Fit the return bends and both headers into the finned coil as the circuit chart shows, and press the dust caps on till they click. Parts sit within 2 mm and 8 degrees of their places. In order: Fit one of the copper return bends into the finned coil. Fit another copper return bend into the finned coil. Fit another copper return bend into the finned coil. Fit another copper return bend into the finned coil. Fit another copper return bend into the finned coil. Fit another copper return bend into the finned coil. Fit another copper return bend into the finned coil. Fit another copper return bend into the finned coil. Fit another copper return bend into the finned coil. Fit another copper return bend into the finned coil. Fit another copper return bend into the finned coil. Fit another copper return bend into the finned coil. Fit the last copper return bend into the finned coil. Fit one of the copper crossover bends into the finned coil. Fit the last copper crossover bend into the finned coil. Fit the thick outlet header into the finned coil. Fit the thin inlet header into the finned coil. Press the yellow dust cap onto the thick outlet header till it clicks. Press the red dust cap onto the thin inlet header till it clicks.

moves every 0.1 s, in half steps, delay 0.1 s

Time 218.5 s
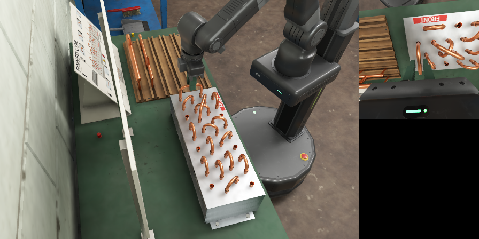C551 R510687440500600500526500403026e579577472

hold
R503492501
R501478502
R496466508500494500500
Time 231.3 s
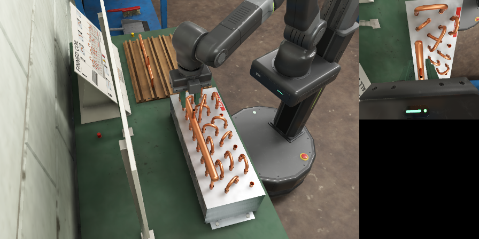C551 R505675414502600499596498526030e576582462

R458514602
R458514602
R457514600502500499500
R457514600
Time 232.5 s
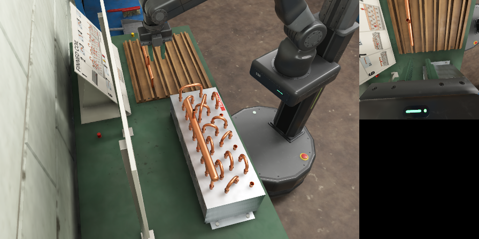C551 R478686476503600500597497526030e559585484

R458522598501500504500
R461526594
R466536584501500504500
R473546569
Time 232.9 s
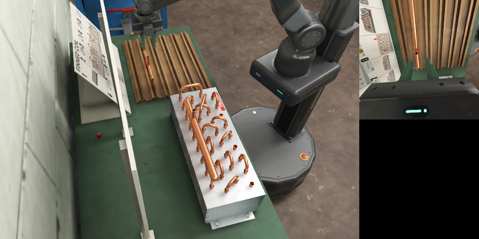C551 R468692499501600500597499526030e548591494

R485544541
R495538517
R501520502
hold
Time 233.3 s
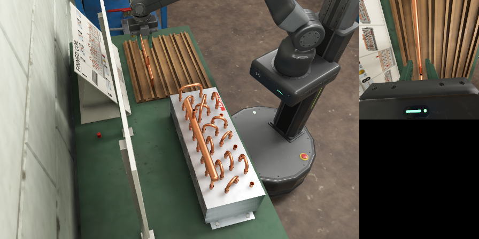C551 R464700507501600500597499526030e544595496

R504498499
hold
R503502501498500501500
R499514509
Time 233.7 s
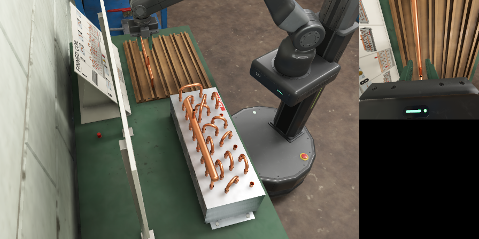C551 R464701507500600500597499526030e544595496

R498528518
R497542522
R497546522501502502500
R499542515
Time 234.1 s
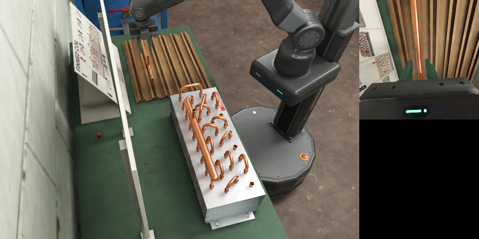C551 R463709511500600500597500526030e539599499

R500532506500500500470
R503520501
R503510501
hold
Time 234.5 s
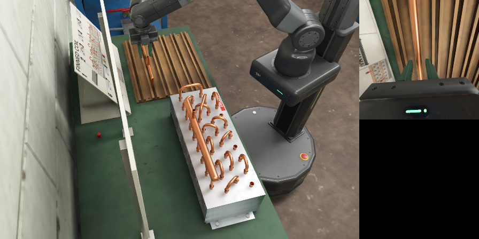C551 R463715512500600500597500525027e537602499

R502498499
hold
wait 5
R504498499
R503498497
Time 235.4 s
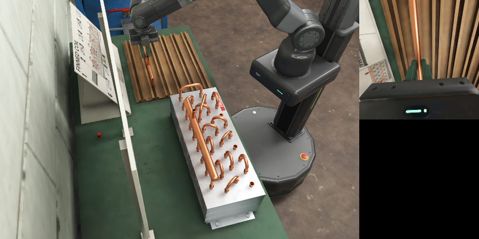C551 R463715512500600500597500525012e537602499

hold
R504496499
hold
hold
R502486499
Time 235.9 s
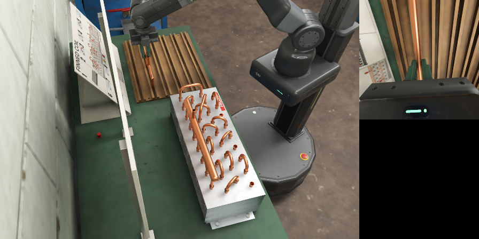C551 R463715512500600500597500525012e537602499

R502468499
R510444486
R522426467497502499500
R534422446496504499500
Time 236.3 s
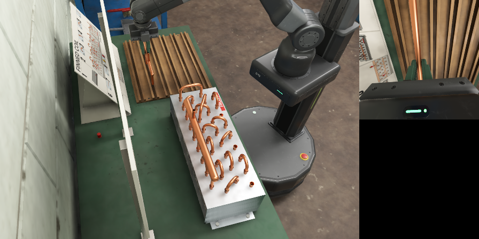C551 R465705509500600499597500525012e543596498

R545432429493506498500
R552438420491506499500
R554438417491504499500
R554438417491504499500
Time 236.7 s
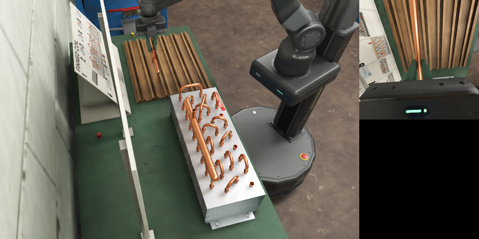C551 R474693495500600494598501521012e552588494

R553442416491504499500
R554444417493504498500
R558446418494504496500
R561448419494500496500
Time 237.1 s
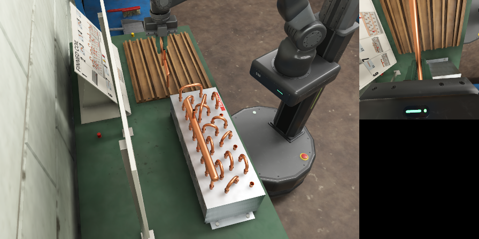C551 R486679475502599489598500518012e568578488

R565450420497496497500
R568454421501494496500
R569460420502494495500
R569468418505494496500
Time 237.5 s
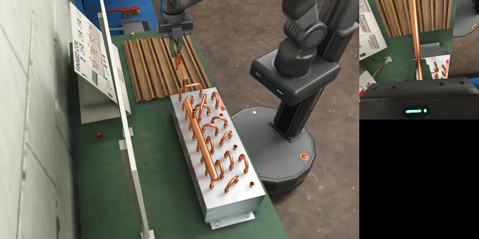C551 R500670457505599489598498521012e580573484

R567472415505496496500
R565480413506496498500
R562486412
R561494408502498499500
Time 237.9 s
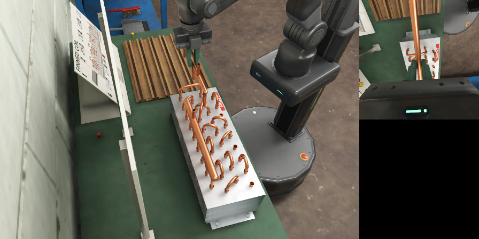C551 R512666441506600493597496523012e586572480

R558498407504498501500
R558504407
R558508407503500501500
R559510409
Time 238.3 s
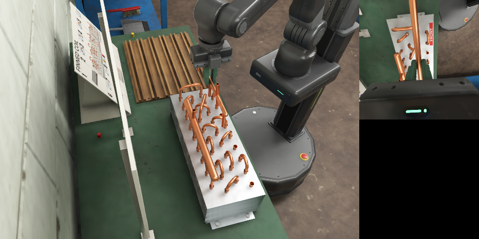C551 R525666420506600496597496524012e591572474

R557512408503498501500
R555516409
R552522407501498504500
R546530414502498506500
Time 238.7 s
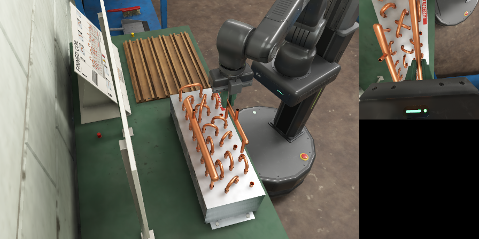C551 R536670400504600498597496525012e593575464

R541542424502500506500
R528548448499500504500
R515546476499500504500
R505530496
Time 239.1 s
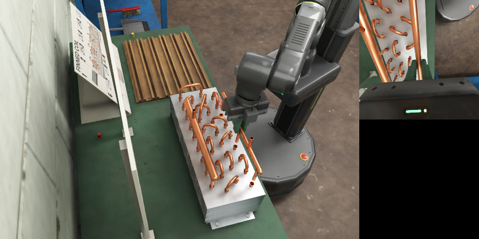C551 R544679385500600500597500525012e594580453

R501510502
hold
R501498502
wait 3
R498498507
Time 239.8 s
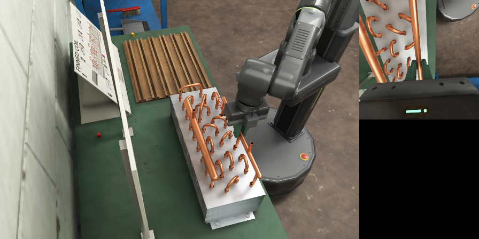C551 R544682385500600500597500525012e594581451

hold
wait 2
R501498502
R501502502
R501506502
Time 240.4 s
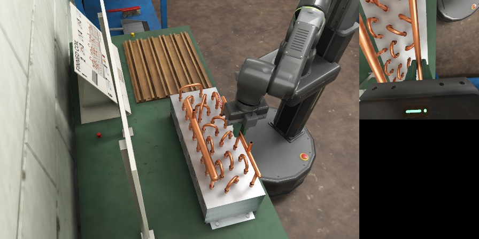C551 R544682385500600500597500525012e594581451

R501508502
R501508502
R501508502
R501510504
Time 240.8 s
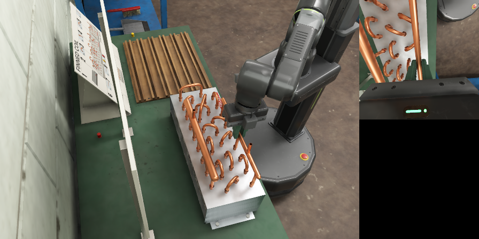C551 R544684385500600500597500525012e594581450

R501514504
R501498502
hold
hold
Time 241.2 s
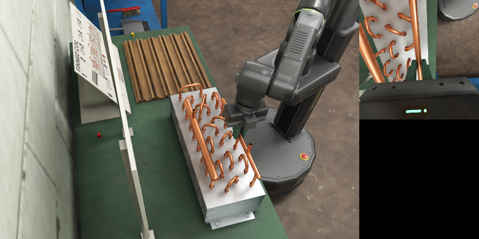C551 R544684385500600500597501525012e594581450

hold
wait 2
R501496504499500503500
R501492504499498504500
hold
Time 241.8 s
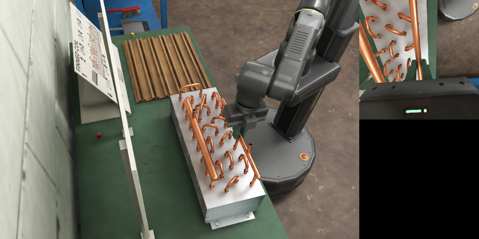C551 R544684385499600500597501525012e594581450

hold
hold
R499500503
R499502504498502501500
R499506504
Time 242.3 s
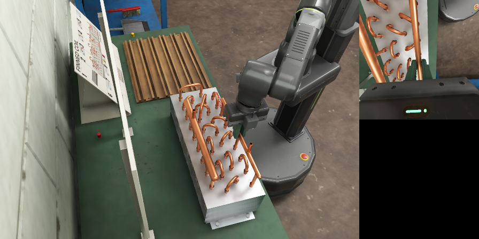C551 R543684385498600500597502526012e594581451

R501508502
R501512502
R501516502
R501498502
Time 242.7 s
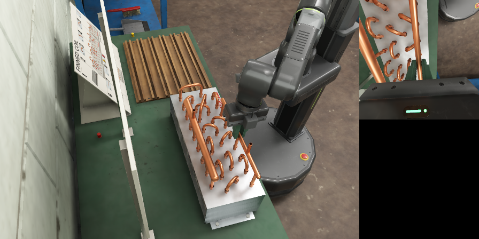C551 R543684386497600499597503525012e594581451

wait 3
R501498502
hold
hold
R501498504500498500500
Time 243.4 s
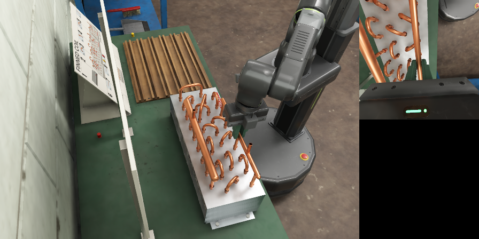C551 R543684385498600499597503525012e594581451

R503498503
R503500503
R501502502
R501506502
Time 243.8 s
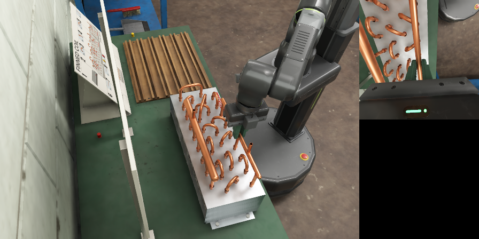C551 R544685386498600499597502526012e594581451

R500508500
R500512500
R502512499
R502504499
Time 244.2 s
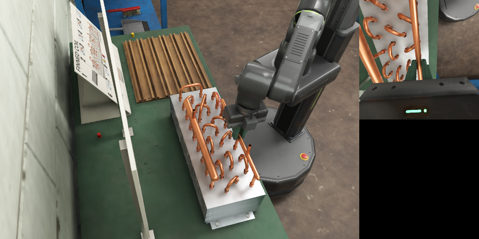C551 R543687386498600500597502526012e594581450

hold
R502500499
hold
R501498502500500500500
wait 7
R501498502500500500518
hold
hold
hold
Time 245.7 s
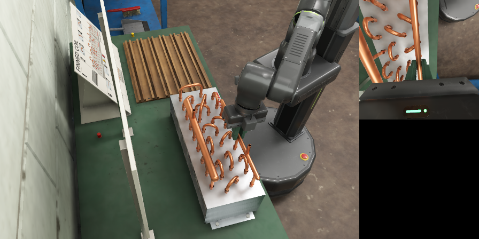C551 R543687386498600500597502526012e594581450

hold
hold
R501496504
R502482506
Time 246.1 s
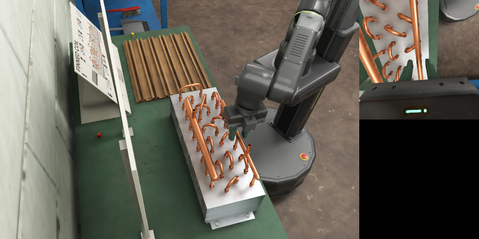C551 R543687386498600500597502526030e594581450

R498468513
R489462540
R477464572
R466474595
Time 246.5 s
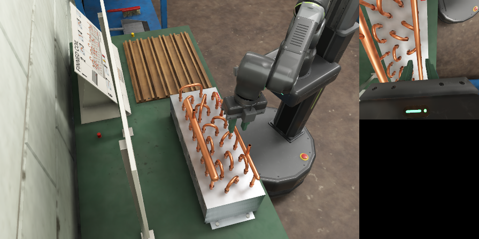C551 R541680394498600500597502526030e595577457

R459488601500502500500
R456496605502502499500
R456498605503502501500
R456500603503502501500
